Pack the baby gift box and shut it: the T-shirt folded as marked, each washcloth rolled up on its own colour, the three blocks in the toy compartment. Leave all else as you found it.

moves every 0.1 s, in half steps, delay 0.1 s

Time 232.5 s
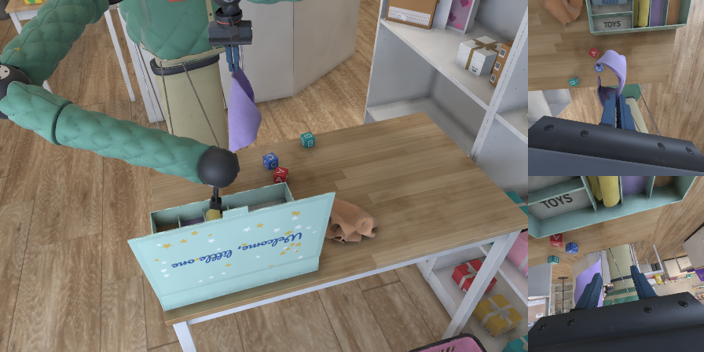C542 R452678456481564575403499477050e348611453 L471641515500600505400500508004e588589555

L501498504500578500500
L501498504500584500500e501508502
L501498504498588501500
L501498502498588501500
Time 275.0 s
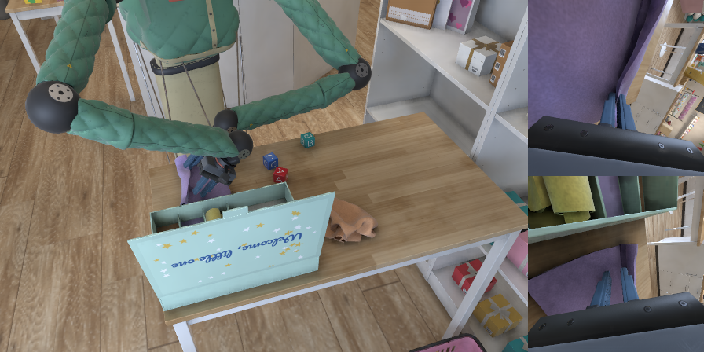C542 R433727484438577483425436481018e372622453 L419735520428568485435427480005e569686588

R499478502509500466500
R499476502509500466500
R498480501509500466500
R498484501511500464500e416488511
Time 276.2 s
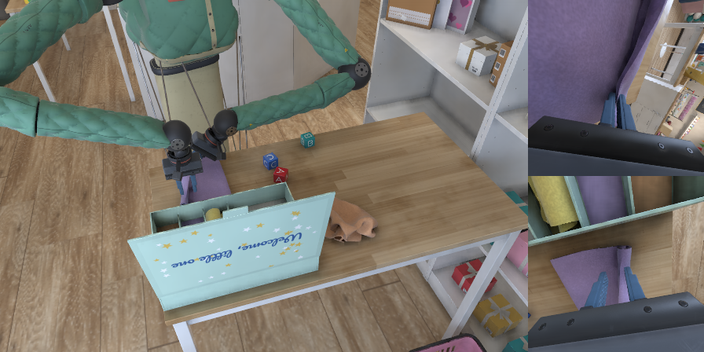C542 R424724481505600501403505476030e316617464 L419735520428568485435427480005e569686588

R478500496505500482500
R494498500
hold
hold
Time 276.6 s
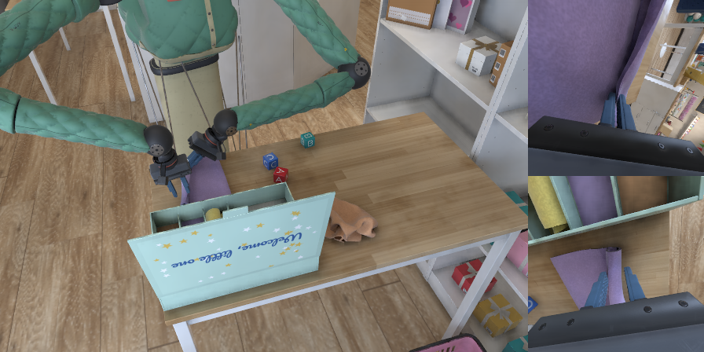C542 R420725480516599505404516476030e303616470 L419735520428568485435427480005e569686588

hold
hold
hold
R493512504501500498500
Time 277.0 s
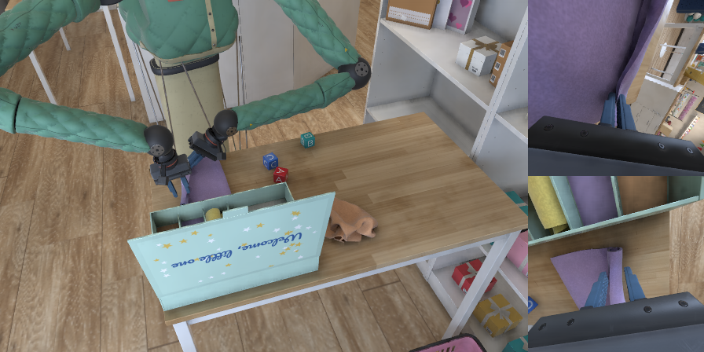C542 R420725480515599505404516476030e303616471 L419735520428568485435427480005e569686588

R487524506503500495503
R487528506502500493500 L502498501
R493524504500500494497
R494522502 L501496504
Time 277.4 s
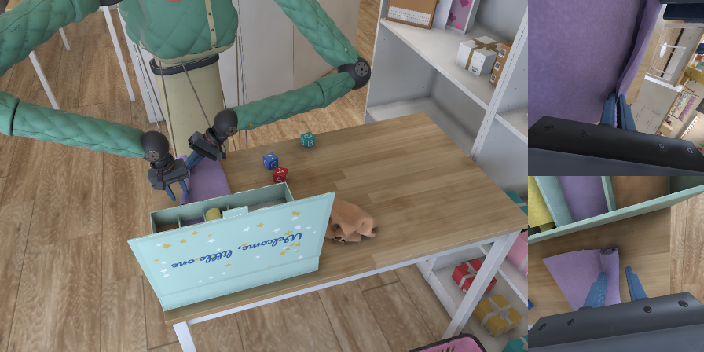C542 R417730480519598506405520476033e300618473 L419735520428568485435427480005e569686588

R499518502499500498500 L501496504500500500505
R501514502 L501494502
R500510500 L498494501498500501515
R500506500 L499492502
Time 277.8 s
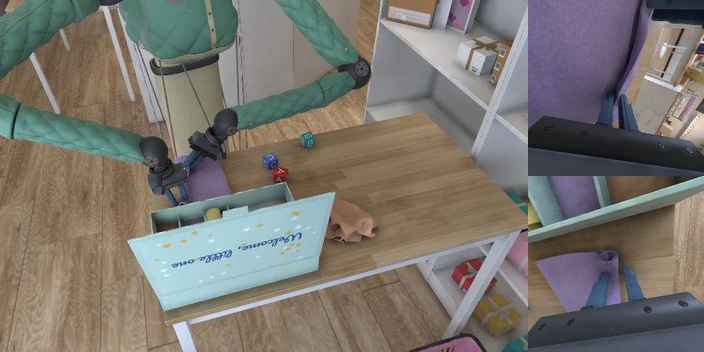C542 R417734480521598506405522476028e300620473 L419734520428568485435427480019e570686588

R499504502 L501494502
R499504502 L507496504501500498500
L516496506502500493500
L521494507502500491500
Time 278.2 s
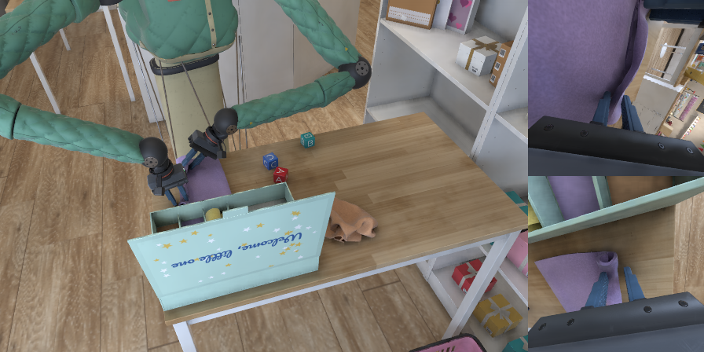C542 R417734480521598506405522476029e300621474 L420733520429569485434428480020e570685588

L521494507502500493500
L516494506502500493500
L510494506504500491500
L504488505505500482500
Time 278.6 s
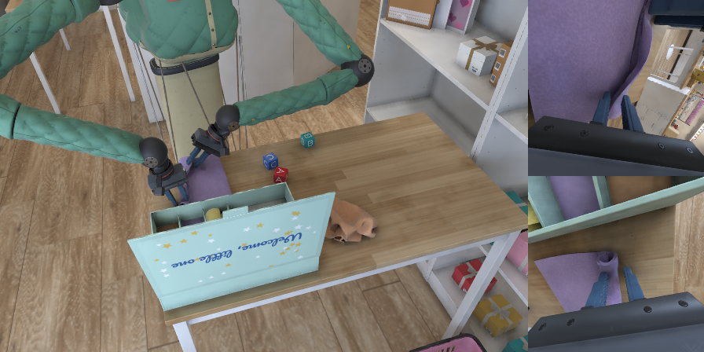C542 R417734480521598506406522476029e299621474 L424733521433573486430432479020e572683588

L501484504508500471500e480482437
L501478502509500466500
L501478502509500464500
L501480504509500464500
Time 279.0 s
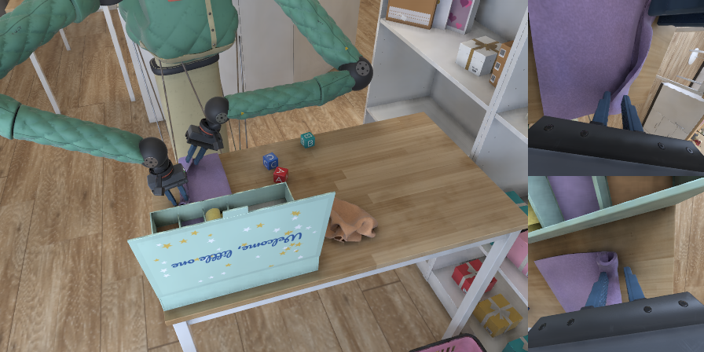C542 R417734480521597506406522476029e299621474 L424730521450586491417449475020e568680577

L501484504511500466500
L499488502509500466500
L494494500508502469505e449478423
Re512500492 L485498498510502468500
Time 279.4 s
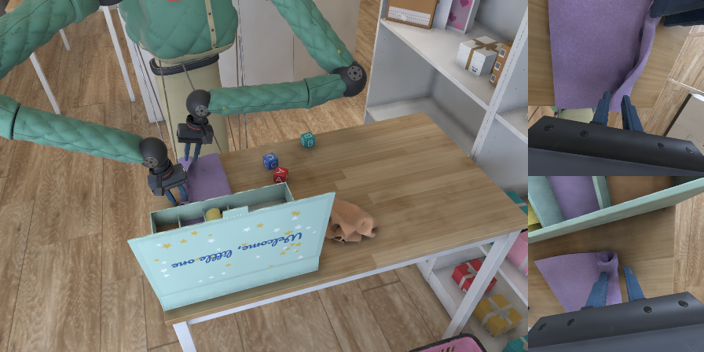C542 R417734480521597506406522476029e299621474 L424727521473596497408473473020e560676562

L478498494510500468500
L469500494508500469500
L465500495508500471506
L460500492508500471500
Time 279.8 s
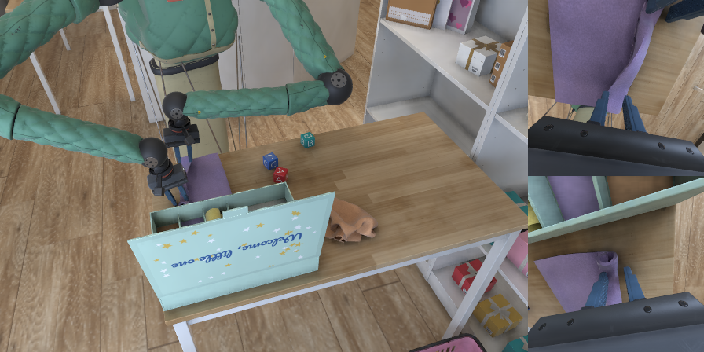C542 R417734480521597506406522476029e300620473 L419728520496600503404497472031e546673546

L462500492506500471500
L474500495505500482500
L492498500
hold
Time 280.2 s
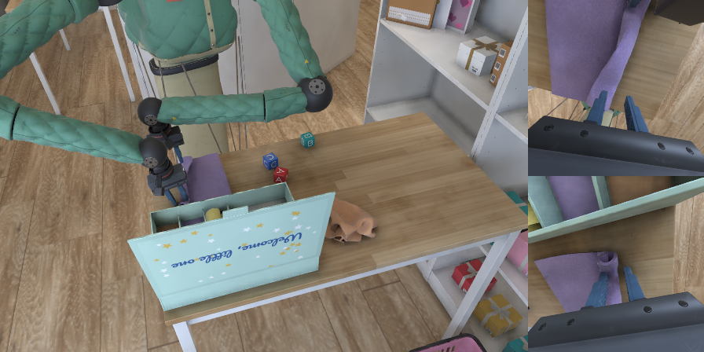C542 R417734480522597506406522476029e300620473 L412728518512599508405514472031e529672536

hold
hold
hold
L504512501499500496500
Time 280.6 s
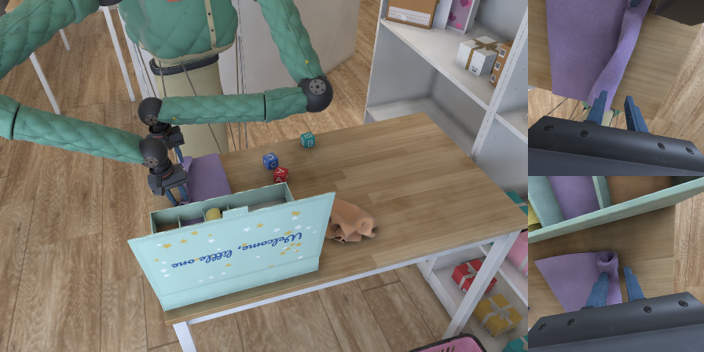C542 R417734480521598506405522476028e300620473 L413728518512599508405514472031e529672536

L509526502500500494500e495498495
L509530502502500493500
L507522502502500493500
L503518503
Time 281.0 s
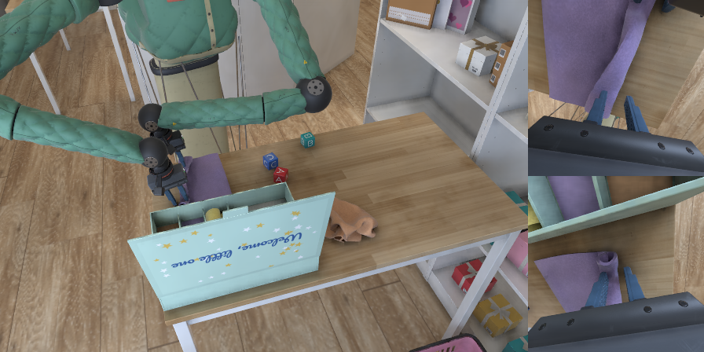C542 R417734480521597506406522476029e300620473 L414733518516598509406518472031e528672535

L501518504
L501516502
L502512501
hold
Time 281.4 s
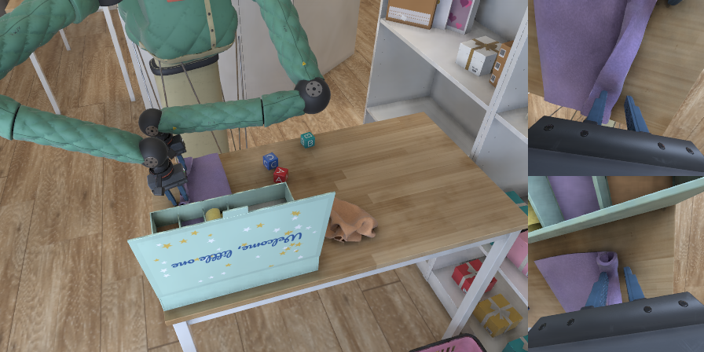C542 R417734480521597506406522476029e300620473 L414737518517598510406519472031e527674536

L501504502
hold
hold
R501502504501500502492 L507504504501500502492
R505502505499500502485 L512502505501500502483
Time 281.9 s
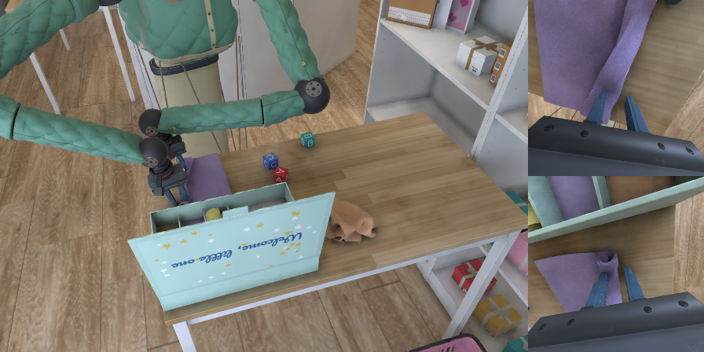C542 R417734480521597506406522476028e300620473 L414737518518598510406520472031e527674536

R508502506 L514502506
R508504506499500502493 L514502504498500501484
R508504506 L514504504
R508504506 L514506504500500500495
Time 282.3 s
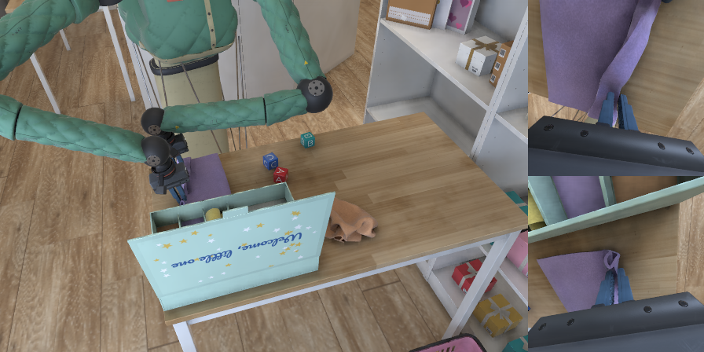C542 R418734481521598506405521476008e301621472 L416736519517598509406519473009e529674537

R508504506 L509506504500500500495
L507506502
hold
R503504503
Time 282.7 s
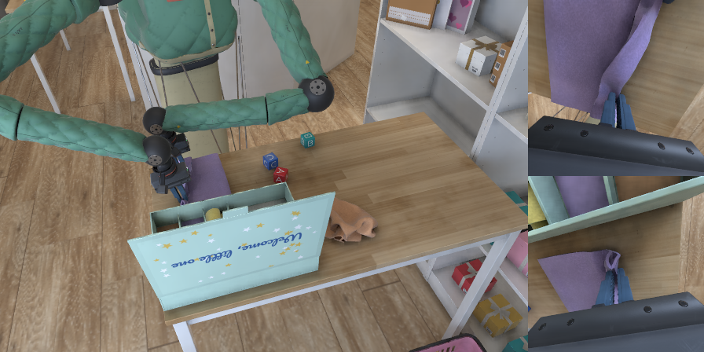C542 R419734481520598506405521476007e302621472 L418736519517598510406519473005e530674537

R503504503500500500500
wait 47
R503502503
hold
hold
R503496503497500511500 L504496501497500511500
R504490505494500522500 L505486503494500522500
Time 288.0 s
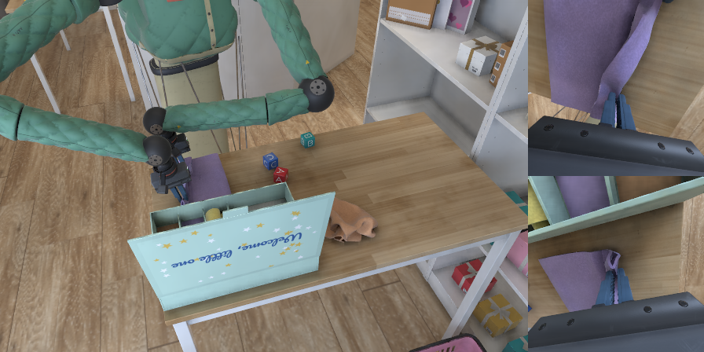C542 R419733481520598506405520476007e302621472 L417736519517598509406519473005e530674537

R507486504492500525500e555490468 L509482504493500527490
R508482506491500526500e560490469 L507478504491500527500e550498530
R508482506491500527500 L505478505491500526500
R508484506493500527500 L504480507492500525500
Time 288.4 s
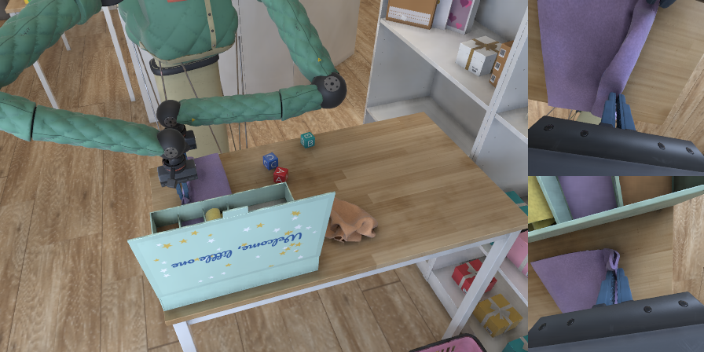C542 R421730481502600500403502476006e312619466 L419733519498600504404499472003e540674543

R510488506493500527500 L506484507493500527500
R512490507493500527500 L508488506493500527500
R519490507492500529500 L512490507492500529500
R521492509490500532500e606502470 L517488508490500532500
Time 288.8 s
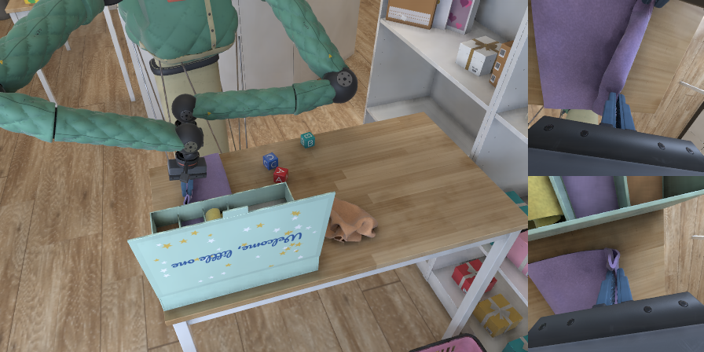C542 R423728482482598496405481476006e326619460 L420730520479598499406479473003e551676553

R526494509491500534500 L521490509491500534500
R529494508491500534500 L521494509491500534500e563506578
R525498508491500534500 L517496508491500534500e556504576
R521502507490500532500 L514502506490500532500e548508576
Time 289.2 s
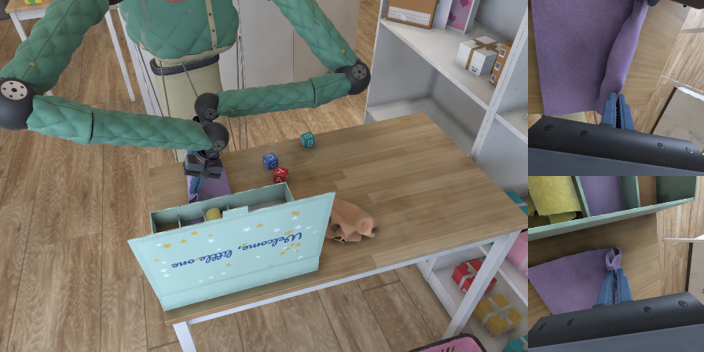C542 R430726484459590489412457478006e348620455 L424728521456589493414455475003e564678568

R519504507490500532500 L512510507490500532500e542510575
R519506507490500532500 L513516509490500532500e539506572
R517512508492500529500 L513522509492500531500
R515514508494500529500 L510522506492500529500
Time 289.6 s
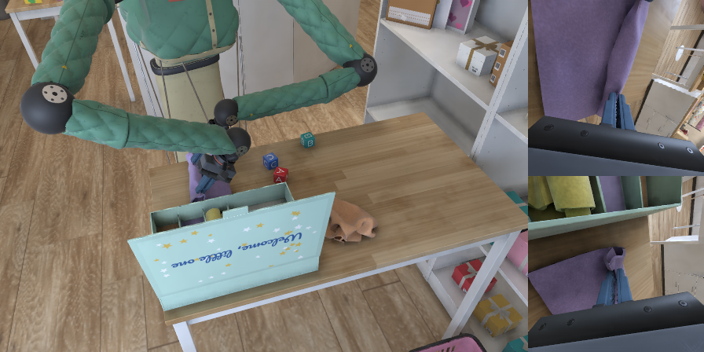C542 R434727485439577483425436482006e369623454 L426731522436576487427435479003e573680584

R507508504495500518500 L505512503495498518500
R502502501
L496500501
hold
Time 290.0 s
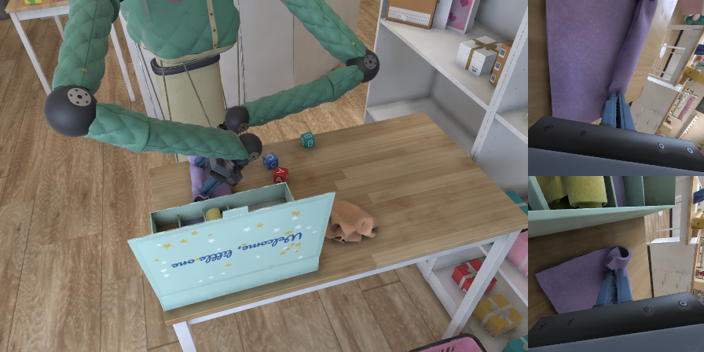C542 R437729486431569481432428484006e379626455 L428733523428568484435427480003e576681593

hold
hold
hold
R498500501
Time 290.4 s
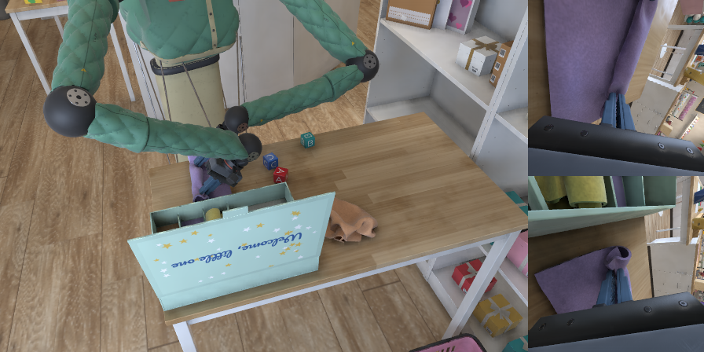C542 R437729486431570481432428484006e380626455 L428733523429568485435427480003e576681593

hold
R496498501
hold
hold
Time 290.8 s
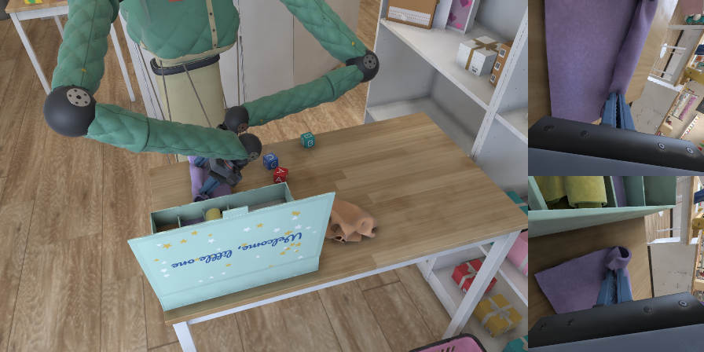C542 R437729486431570481432428484006e379626455 L428733523429568485435427480003e576681593

hold
R492494500504500486500 L489494499503502487500
R483490499507500473500 L481490497507502473500
R476490494509500466500 L476488496509500466500
R476492494509500466500 L476490496509500466500
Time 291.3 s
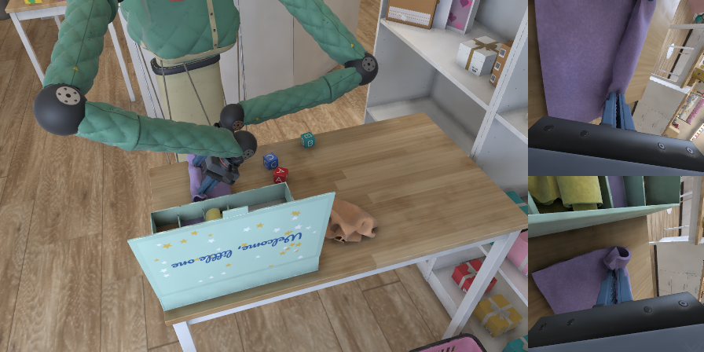C542 R435728485438576483426435482006e372624454 L426733522435575487428434479003e573682587

R478492496509500466500 L480492495509500466500e455486413
R481494497509500466500 L482496495509500466500
R481496497509500466500 L482496495509500466500
R481500497509500466500e407492518 L483500499509500466500
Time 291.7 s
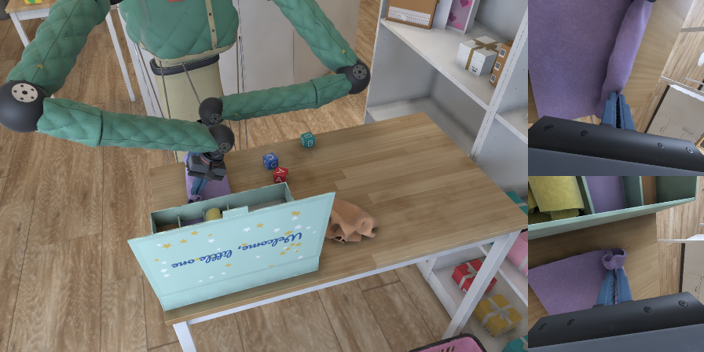C542 R429728484462592490411461478006e345621456 L422732520458591493413458475003e560680566

R478502496510500468500 L481504499509500466500
R478504496510500468500 L481506497509500466500
R478508496509500466500 L479510498509500466500
R480508495508500469506 L480512495508500469514
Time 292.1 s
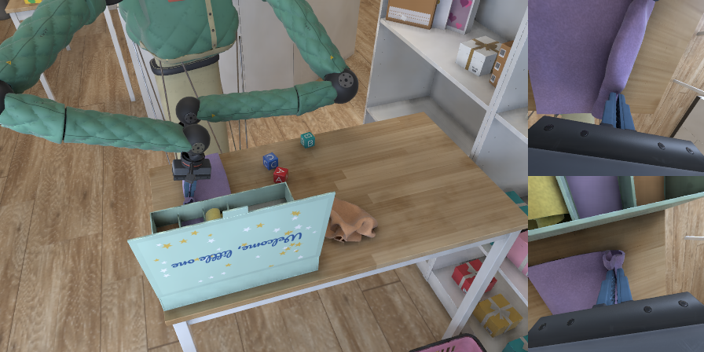C542 R424729482482598496405481476006e329620459 L418733520478598499406479473003e550678555

R489502499505500480500 L489506499505500480509
R497498503502500493513 L499498502502500491521
R504492505 L505490503e497490488
R505486503498500501506 L503486503500500500517
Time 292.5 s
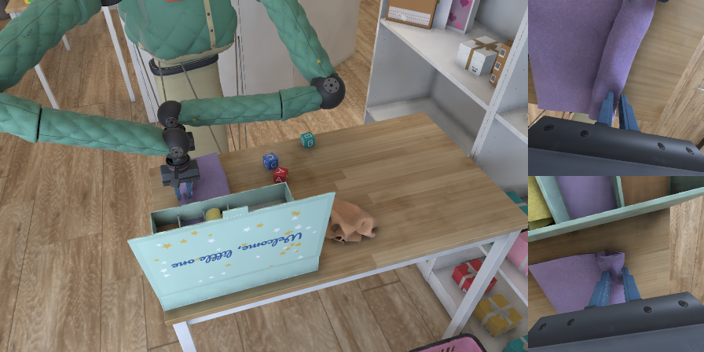C542 R420731481497600500403497475024e317620464 L416734519494600503404495472012e541677547

R507472502499500498500 L504472505501500498500
R509458502500500494505e492480500 L504458507501500496506
R515454500502502493500e495476497 L509454510500500494500
R521458500502500493505 L516462514502500493505
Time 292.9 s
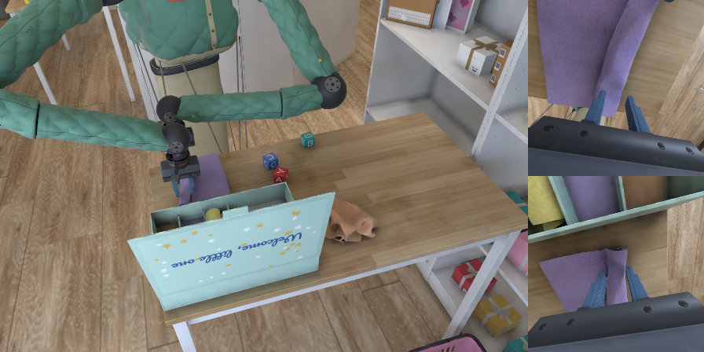C542 R422725481499600500403499475035e315617465 L417729519496600503404497472035e540675544

R527472501 L523476514
R530488502500500500505 L525490516501500498505
R537498504 L528498517500500500500
R539502506500500500505 L532500518500500500505
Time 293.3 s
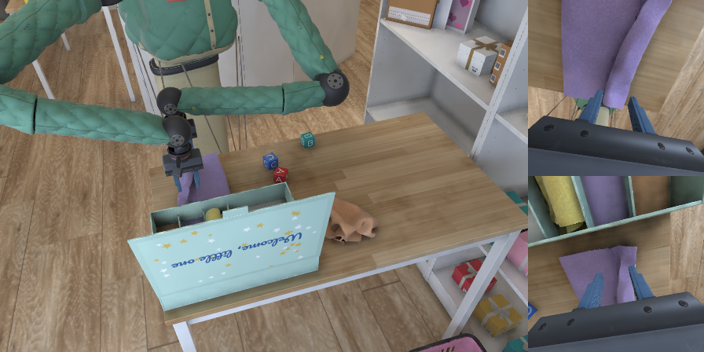C542 R428720481502600501403502476045e319616463 L421724523499600504404500472045e545672545

R541504507 L535504521e535492519
R541504507500500500505 L536506523500500500505e537490521
R548510507 L542510524
R554516506500500500505e562516483 L546512524500500500505
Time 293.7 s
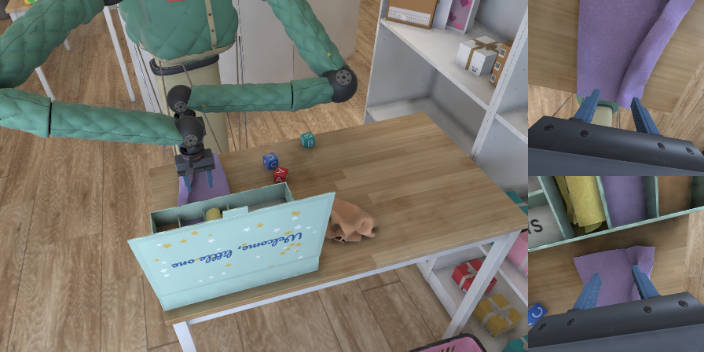C542 R435721482502600501403502475055e326618460 L428725526499600504404500472055e550671548

R560520506 L551516525
R557520505 L548518524
R537512504 L530512519
hold
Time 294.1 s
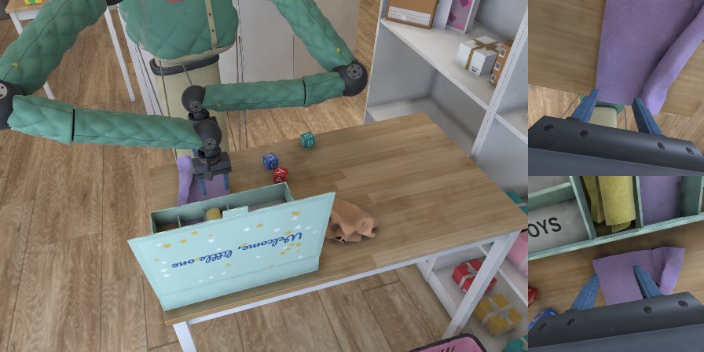C542 R447726482502600501403502475060e339622457 L438729531499600504404500472060e560671556

R498498501 L499500502
hold
L501498502
hold
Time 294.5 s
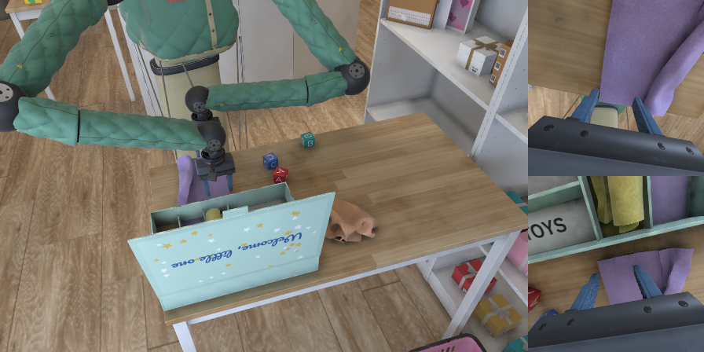C542 R449726482502600501403502475060e340622457 L439729531499600504404500472060e561671557

R505496505 L505496503
L505496503
hold
hold
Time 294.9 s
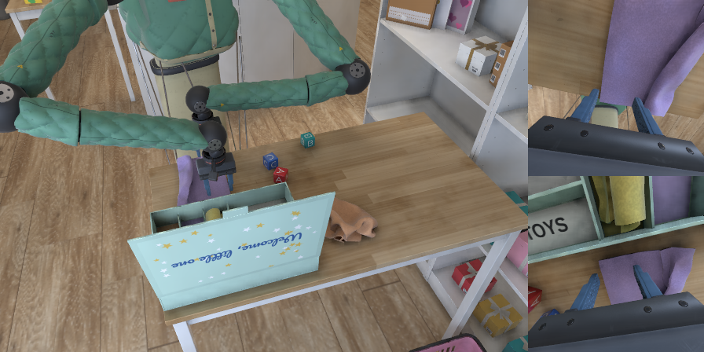C542 R450726482502600501403502475060e340623457 L440729531499600504404500472060e561671558

hold
R498512507 L497514503
R493524512500500500503 L495530504500500500503
R494528514 L495534504e495510504
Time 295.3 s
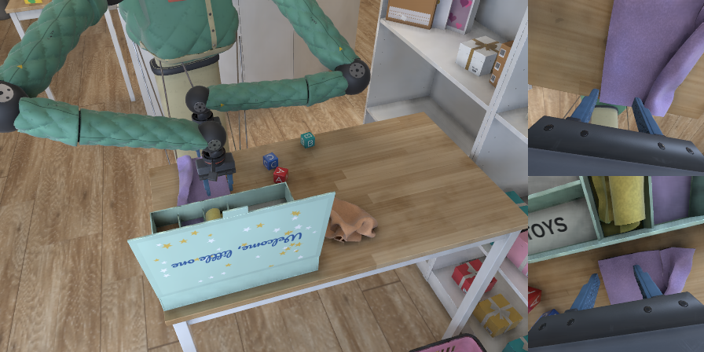C542 R449727483502600501403502475060e340623457 L439730531499600504404500472060e561671558

R496522509 L494526502e496504501
R498520507498500501496 L498520501498500501495
R499514504 L501516502
R501508504500500500500 L501508504
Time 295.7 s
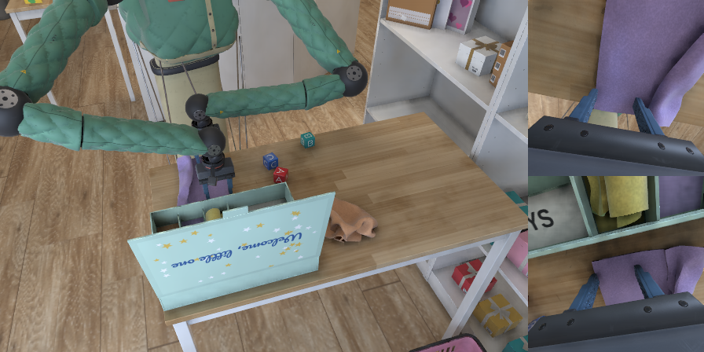C542 R448733484502600501403502476063e340627458 L438737531499600504404500472063e559674559

R501502502500500500490 L501504502500500500490
R496500501500500500490 L496504501
R492500500500500500490 L494504500500500500490
R489500499500500500490e498494499 L491504498500500500490
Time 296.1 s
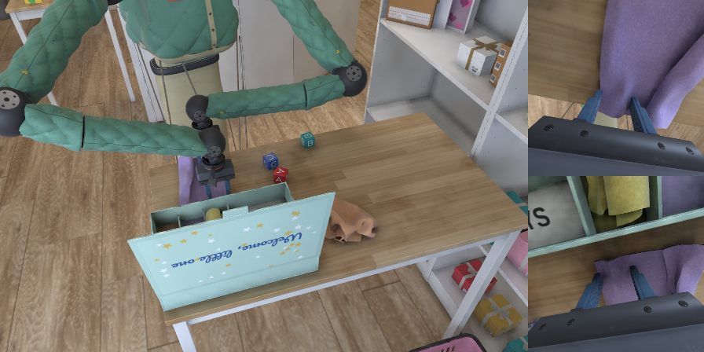C542 R447734484502600501403502476040e340627458 L437738531499600504404500472040e559674558

R489500499500500500490 L491504498500500500490
R489500499500500500490 L489504499500500500490
R490500501500500500490 L488504501500500500490
R487500499500500500490 L488504501500500500490
